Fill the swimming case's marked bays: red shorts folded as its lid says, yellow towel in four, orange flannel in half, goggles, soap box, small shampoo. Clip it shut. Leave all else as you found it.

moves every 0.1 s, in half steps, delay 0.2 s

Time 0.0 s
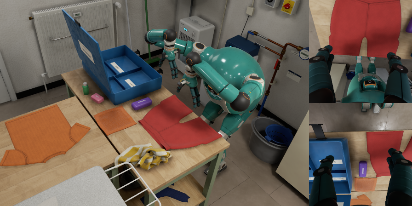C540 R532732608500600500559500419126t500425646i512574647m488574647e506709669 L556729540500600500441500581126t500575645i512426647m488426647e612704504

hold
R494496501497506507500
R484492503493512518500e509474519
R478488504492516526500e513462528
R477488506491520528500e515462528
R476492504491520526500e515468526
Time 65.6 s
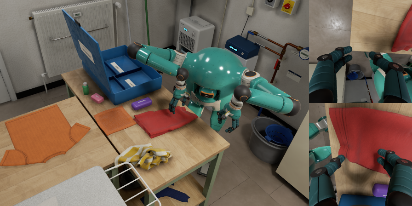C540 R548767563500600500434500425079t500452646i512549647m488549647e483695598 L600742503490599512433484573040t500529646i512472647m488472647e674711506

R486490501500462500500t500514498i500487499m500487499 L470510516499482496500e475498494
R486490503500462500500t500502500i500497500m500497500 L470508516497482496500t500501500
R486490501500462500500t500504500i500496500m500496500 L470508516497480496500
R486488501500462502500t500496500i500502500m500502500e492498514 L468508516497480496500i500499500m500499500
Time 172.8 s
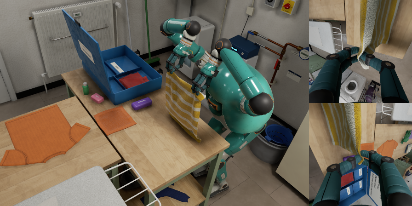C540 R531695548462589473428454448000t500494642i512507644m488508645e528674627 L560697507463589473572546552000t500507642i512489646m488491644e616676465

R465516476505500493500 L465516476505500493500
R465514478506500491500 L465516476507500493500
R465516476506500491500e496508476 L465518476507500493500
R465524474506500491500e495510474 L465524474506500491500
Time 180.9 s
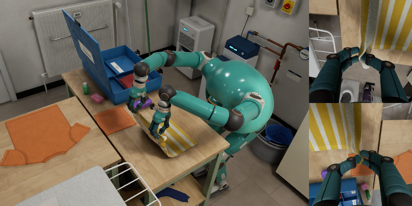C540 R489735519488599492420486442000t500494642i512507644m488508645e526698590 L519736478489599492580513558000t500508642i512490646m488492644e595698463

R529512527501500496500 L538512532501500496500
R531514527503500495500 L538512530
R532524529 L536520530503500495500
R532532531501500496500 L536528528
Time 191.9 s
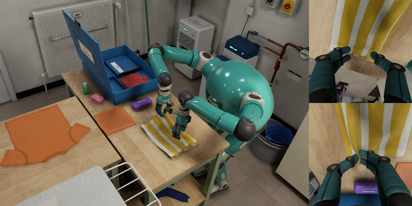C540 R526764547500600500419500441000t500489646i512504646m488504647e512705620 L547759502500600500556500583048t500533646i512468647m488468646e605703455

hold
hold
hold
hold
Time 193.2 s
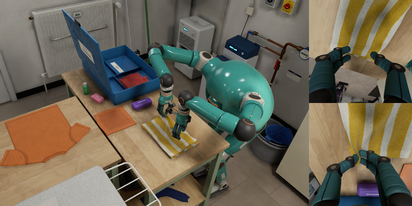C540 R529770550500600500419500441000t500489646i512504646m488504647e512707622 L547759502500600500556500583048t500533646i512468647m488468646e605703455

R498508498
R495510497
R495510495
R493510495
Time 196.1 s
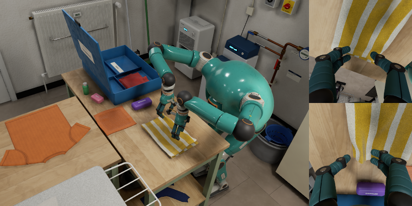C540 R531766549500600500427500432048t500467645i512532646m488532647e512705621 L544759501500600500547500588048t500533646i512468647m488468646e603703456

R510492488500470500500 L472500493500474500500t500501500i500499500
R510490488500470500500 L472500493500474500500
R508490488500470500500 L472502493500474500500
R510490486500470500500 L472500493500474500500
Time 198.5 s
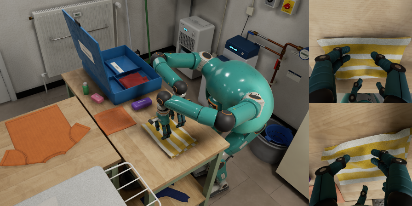C540 R544765530500600501553501415049t500466645i512533646m488533647e517711598 L522765508500600500445500583049t500534645i512468647m488467646e585703468

R503522495 L499522504500496500500
R500524498498498500500 L500524502
R500524498 L500524500
R500526500500500500500 L500524500
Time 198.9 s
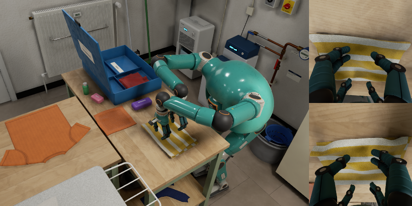C540 R545769527500600500562500421049t500466645i512533646m488533647e517714596 L522769509500600500438500579049t500534645i512468647m488467646e584705469

R502524500 L500524500
R500514500 L500514500
hold
hold
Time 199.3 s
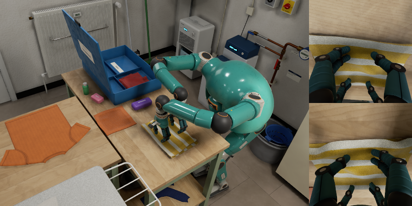C540 R545774527500600500562500422049t500466645i512533646m488533647e517716596 L522774509501600500439501579049t500534645i512468647m488467646e583707468

hold
R500502500 L500502500
R500506500 L500506500
R500510500 L500510500
R500510500 L500510500
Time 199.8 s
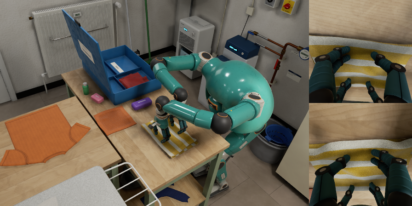C540 R545774527500600500562500421049t500466645i512533646m488533647e517717596 L522774509500600500439500579049t500534645i512468647m488467646e583707468

R500510500 L500510500
R500510502 L500512500
R500510502 L500512500
Ri500500501
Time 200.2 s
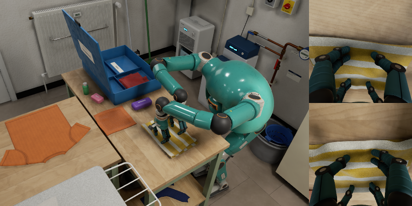C540 R545776527500600500562500421049t500466645i512533646m488533646e516717596 L522776509500600500439500579049t500534645i512467647m488467646e583708468

L500510500500500500500
Lt500501500
hold
Lm500500501
hold
Rm500501501
hold
Rt500503500i500497500m500498500 Lt500497500i500502500m500503500
R500510500t500510498i500492499m500493499 Lt500490498i500508499m500508499
Rt500517496i500487498m500488498 Lt500483496i500513497m500513497
Rt500516496i500487498m500487498 Lt500484496i500513497m500513497
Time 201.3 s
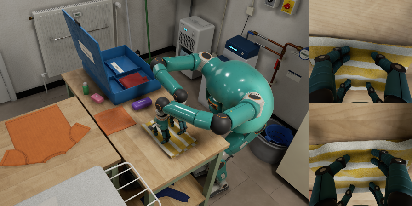C540 R545776527500600499562499421048t500467645i512532647m488532646e516718596 L522776509500600499438501579048t500533645i512468646m488468646e583708468

Rt500513497i500488498m500488498 L498510500t500487497i500512498m500512498
Rt500505499m500493499 Lt500495500i500506500m500507500
R498508502t500500501i500496500m500497500 L500508500t500500501i500502501m500503501
R498508502t500498502i500499501m500499501 Lt500502502
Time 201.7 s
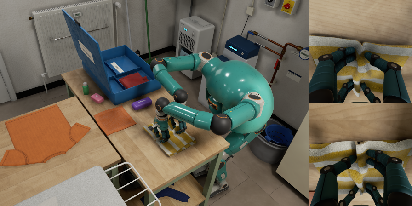C540 R545776527500600500562500421017t500485641i512519644m488519644e516718596 L522777509500600499438501579018t500516641i512481644m488480644e583709468

R498508502t500497503i500501502m500501502 L500510500t500503502i500500501m500501501
R498510502t500496502 Lt500503502i500499501m500500501
Ri500502501m500502501 Lt500504502i500498502m500499501
Rt500494501i500504501m500504501 Lt500506502i500496502m500497501
Rt500492502i500507502m500507502 Lt500508502i500494502m500494502
R498510502t500492502i500508502m500507502 Lt500509502i500493502m500494502
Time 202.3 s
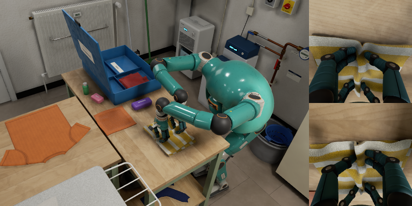C540 R545776527500600499562500421019t500481644i512518645m488518645e516718596 L522776509500600499439500579020t500518643i512481645m488481645e583708468

Rt500492502i500508502m500508502 L500510498t500509502i500492502m500493502
Ri500509502m500509502 Lt500508502i500492502m500493502
R500510500t500494501i500509502m500509502 Lt500507502i500492502m500492502
Rt500494501i500509502m500509502 Li500493502
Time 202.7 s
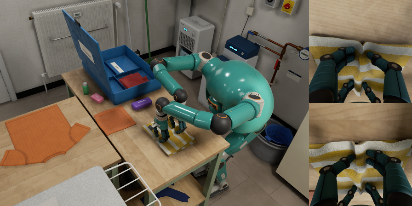C540 R545776527500600500562500421029t500476645i512521645m488521645e516718596 L522776510500600500439500579030t500525645i512478646m488478646e583708468

R498508500t500501500i500501501m500501501 Lt500499500i500500501m500500501
Rt500510498i500494500m500494500 L502512498t500491498i500506499m500506499
R500510500t500517495i500488498m500488498 L502510498t500485495i500511497m500511497
Rt500520493i500485496m500485496 Lt500484495i500512497m500512497
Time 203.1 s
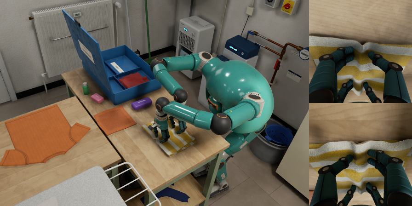C540 R545776527500600500562500421025t500479644i512522646m488522645e516718596 L522776509500600499438500579027t500523644i512479646m488479646e583708468

Rt500517493i500485495m500485495 Lt500484494i500514496m500514496
Rt500509498i500491498m500491498 L500508500t500490497i500510498m500509498
R498508502t500502501i500494500m500496500 Lt500495499i500506499m500505499
Rt500499501i500496500m500498500 L500510500t500499501i500502501m500503501
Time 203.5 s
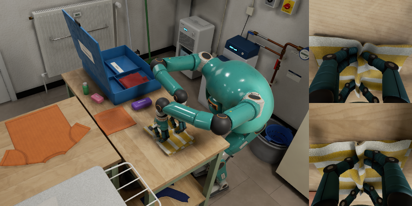C540 R545776527500600500562500421008t500489642i512515645m488514644e516718596 L522777509500600499438500579009t500513642i512487644m488486644e583709468

R498510502t500498501i500497500m500499500 Lt500500501i500501501m500501501
Rt500498502i500498500m500500501 Lt500502502i500500501m500500501
Rt500498502i500499500
Rt500497502i500500501m500501501 Lt500503502i500498501m500498501
Rt500499501i500501501 L500510500t500502501i500499501
Rt500505498i500496499m500497499 Lt500496499i500504499m500503500
R498510502t500511496i500491498m500492498 Lt500491497i500508498m500507498
Rt500511495i500491497 Lt500490496i500508497m500508497
Rt500517492i500485495m500486495 Lt500483492i500514495m500513495
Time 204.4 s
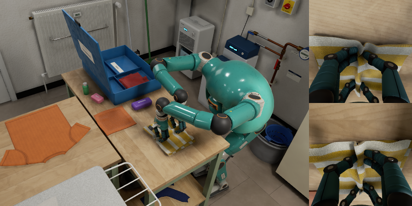C540 R545776527500600500562500421011t500487643i512515645m488514645e516718596 L522776509500600499438500579010t500514643i512487645m488486645e583708468

Rt500520490i500482493m500483493 Lt500480490i500516493m500516494
Rt500523487i500479491m500480491 Lt500476487i500520491m500520492
Rt500524486i500478490m500479490 Lt500475485i500520490m500521491
Lt500475485i500520490
Ri500477490 Lt500475485i500520490
L500512498
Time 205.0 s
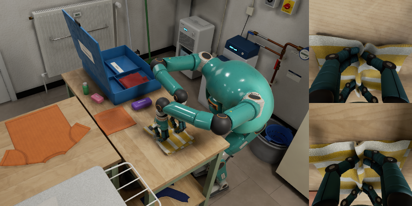C540 R545776527500600500562500421004t500491642i512513645m488512645e516718596 L522776509500600500438500579003t500510643i512490644m488490644e583709468

hold
Rm500479490 L500510498
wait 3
R498500502 L500500498
R498488502 L500490498
R498480502t500524486m500479490 L498480498i500520490m500518491
R498474502500502500500 L498474498
R500472500i500477489m500479490 L498472498i500520490
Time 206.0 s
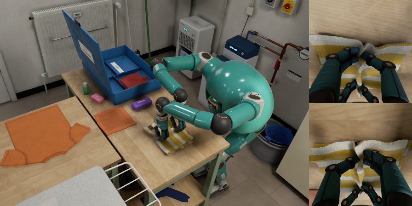C540 R545774527500600500562500421004t500491642i512513646m488512645e516717596 L522774509500600500439500579002t500509642i512490644m488491644e583708468

R500472500 L497472496
R500472502 L497474496502502500500
R500472502502502500500 L498476498
R502484502
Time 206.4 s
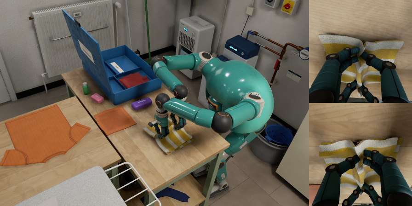C540 R545768528500600500561500421004t500491642i512513646m488512645e517714597 L521768509500600500439500579001t500509642i512491644m488491644e584705469

hold
L500500498i500520490
hold
R500498500 L500498498
R500484498 L500482500t500476485m500519491
R497468496 L500462500
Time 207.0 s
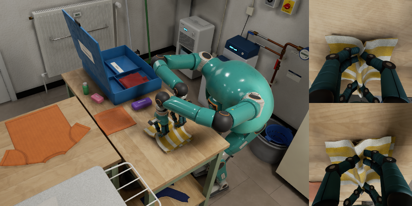C540 R545766528500600501561500420004t500491642i512513646m488512645e517713597 L522766509501600501439500579001t500509642i512491644m488491644e584705469

R500458498 L502452502498498500500
R500456500 L503452504
R502456498e510468498 L503450506
R502456498500500502500e510470498 L505450505500500502500
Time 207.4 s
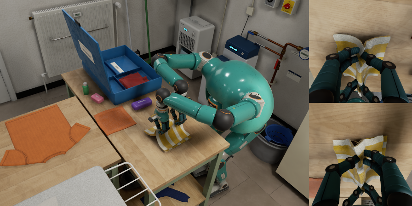C540 R545759527501600501561500421004t500491642i512513646m488512645e518709596 L522759509500600500439500579001t500509642i512491644m488492644e585701470

R500452498499498506500e510472498 L507450505497500505500
R500450498496498509500e510470500 L505448503495500507500
R500448500496500511500e511466504 L500446502496500509500
R501450504496498511500e511466506 L500450500496496511500
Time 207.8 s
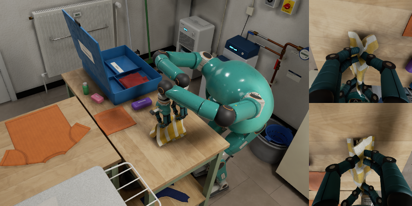C540 R545749527498600500561501421004t500491642i512513646m488512645e520702596 L523748510498600498438500579001t500509642i512491644m488492644e587695471

R498460513496488511500m500479490 L503462504496488513500
R494472523498478513500 L508474509498480513500e518476499
R491478528500474512500 L510478510500474512500
R491480528500474512500 L512480510500472512500i500520490
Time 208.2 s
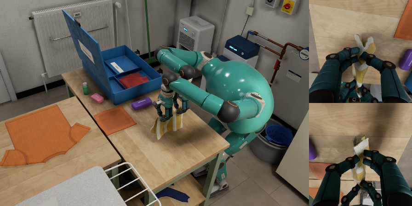C540 R544739529490599496566504425004t500491642i512513646m488511645e522696599 L523738511489599495434497575001t500509642i512491644m488492644e590691471

R489480526500474512500e498478533 L512484510500474512500
R489480526500474512500m500479490e502468536 L510482510498474513500
R491480528500472512500e501474536 L510482510498474513500t500475485
R491480528500472512500 L510480510500474512500
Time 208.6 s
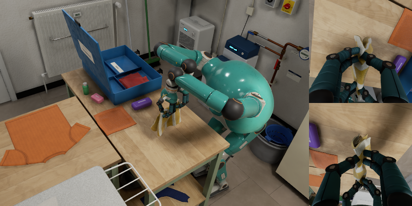C540 R542735534482598493579510439003t500491642i512513646m488511645e521692606 L525734513482598492421490561000t500509642i512492644m488492644e593687471

R490484522502476512500 L512484510502474512500
R491488518502478512500 L512484510502476512500
R493488518504478511500 L514486510504478511500
R493484519504478511500 L514486510504478511500
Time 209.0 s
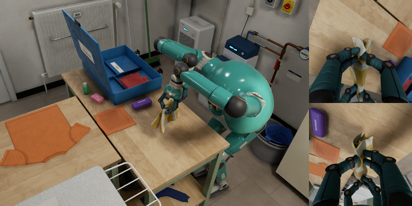C540 R540731540475596490587518455003t500491642i512513646m488511645e520689611 L527730515475596488412482545000t500509642i512492644m488492644e596684471

R493484518504478511500 L512486510504478511500
R493484518504478511500 L512488510502478512500e502502498
R491486518504478511500 L514488510502478512500e501504496
R491488516504478511500 L516490509504478511500e506496499
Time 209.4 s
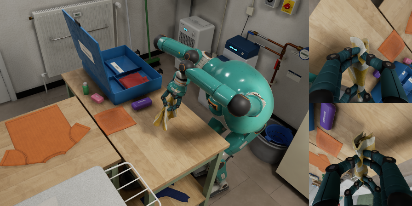C540 R538728543468594487592527470003t500491642i512513646m488511645e520688615 L530727517468594486408473529000t500509642i512492644m488492644e598682470

R491488516502478512500 L514486512504478511500
R491486518502478512500 L516486511504478511500i500519491e502496502
R491490516506478511500 L517488513506478509500e496504499
R490492512510476510500 L517492513508478509500m500518491e498502500
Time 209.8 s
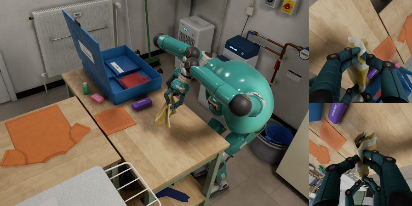C540 R536724547462591483592536488003t500491642i512513646m488511645e520688620 L534724520462591482408464512000t500509642i512493644m488492644e599681470

R492492510510476508500 L513492514508476509500
R492490510508478509500t500524485 L513492516508476509500
R492490512508478509500 L515492518508478509500t500475485
R492494514510478508500 L515492516510478510500
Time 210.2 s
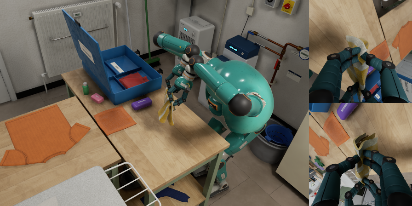C540 R534723550459590482591542504003t500492642i512513646m488511645e519688622 L536722522460589481409458496000t500509642i512493644m488493643e599681471

R492494512510478508500e501494518 L515492514510478510500m500518491
R490492510508478509500e506486523 L517492513508478509500i500519490e497496505
R490492510508478511500e509482527 L517492515508478509500e489502506
R492492510508478509500e508488521 L513492514510480508500e491502506
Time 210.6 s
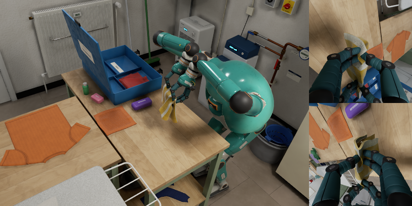C540 R532721552457588481586547522003t500492642i512513646m488511645e520686626 L540721525456588480415452478000t500508643i512493644m488493644e600679472

R495494505505486505500 L508494509505486505500
L503498504502494502500
hold
hold
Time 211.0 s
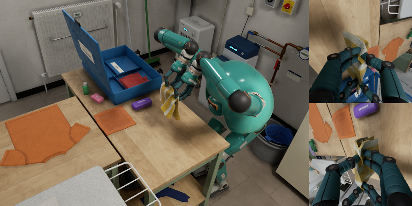C540 R530720553455587479580550534003t500492642i512513646m488511645e521685629 L542719528455586478421450466000t500508643i512493644m488493644e598679473

hold
hold
hold
hold
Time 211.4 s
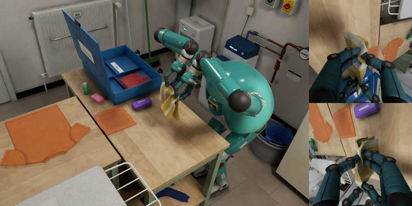C540 R530720553455587479580550534003t500492642i512513646m488511645e521685629 L542719528455586478420450466000t500508643i512493644m488493644e598679473

hold
hold
hold
hold
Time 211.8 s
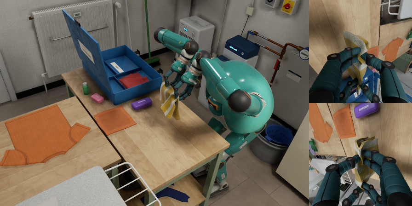C540 R530720553455587479580550534003t500492642i512513646m488511645e521685629 L542719528455586478420450466000t500508643i512493644m488493644e598679473

hold
B500498500
B500496500
B499494501
B499492501
B499490501
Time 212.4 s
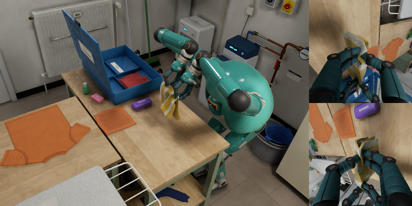C540 R530720555455587479580550534003t500492642i512513646m488511645e520685630 L541719529455586478420450466000t500508643i512493644m488493644e598679474

B499488501
B499487502
B498485502
B498484502
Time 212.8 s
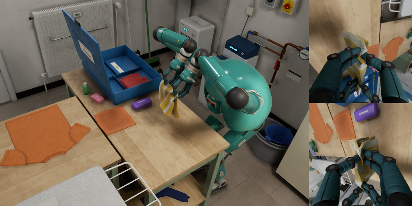C540 R528720560455587479580550534003t500492642i512513646m488511645e518685635 L540719534455586478421450466000t500508643i512493644m488493644e597679479

B498482502
B498480502
B498478502
B498477503
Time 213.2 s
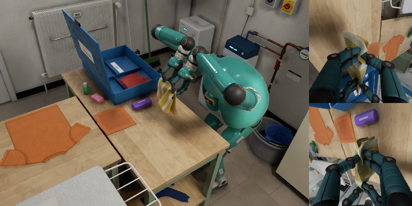C540 R526720565455587479579550535003t500492642i512513646m488511645e515685641 L538719540455586478421450465000t500508643i512493644m488493644e595679486

B498476503
B497474503
B497473503
B497471503
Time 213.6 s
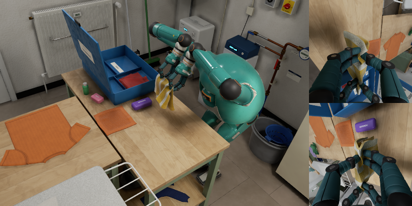C540 R523720574455587478579550535003t500492642i512513646m488511645e512685650 L535719549455586478421450465000t500508643i512493644m488493644e592679495

B497470503
B497468504
B497467504
B497466504
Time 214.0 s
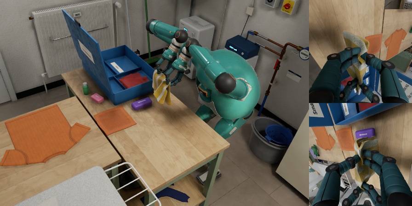C540 R519720585455587478579550536003t500492642i512513646m488511645e507685661 L531719560455586477421450464000t500508643i512493644m488493644e589679507

B496466504
B496465504
B496463504
B497462504
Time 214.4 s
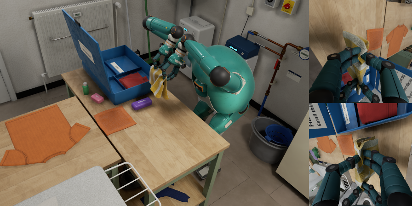C540 R514720598456587477578550537003t500492642i512513646m488511645e501685673 L526719573456586477422450463000t500508643i512493644m488493644e585679521

B497461505
B496461505
B496461505
B496460504
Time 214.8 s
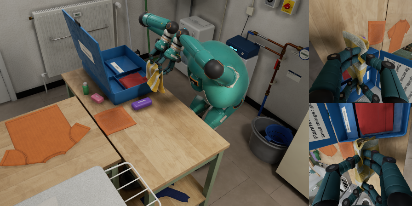C540 R508720612456587477578550538003t500492642i512513646m488511645e494685687 L521719587456587476422450462000t500508643i512493644m488493644e580679536

B496460504
B496459505
R500500500 B496459505
B496459505
